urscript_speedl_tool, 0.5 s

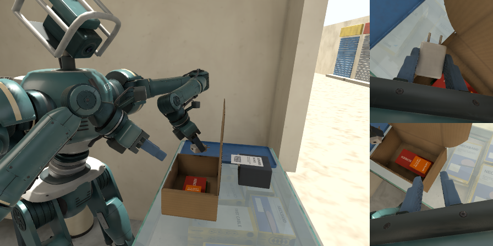R -60 236 515, 64 67 38, 51 0 -86, 30. L 61 341 804, 52 82 24, 42 0 -91, 39. Base. Camera 466, 1 30 95, 100 -3 0

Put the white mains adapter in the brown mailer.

speedl(in_tool([0.000, 0.000, 0.000, 0.00, 0.00, 0.00]), a=5) # right
rq_move(186) # right
speedl(in_tool([-0.036, 0.097, -0.008, -0.39, 0.02, 0.57]), a=5) # left
rq_move(190) # left
set_base([0.000, 0.000, 0.000])
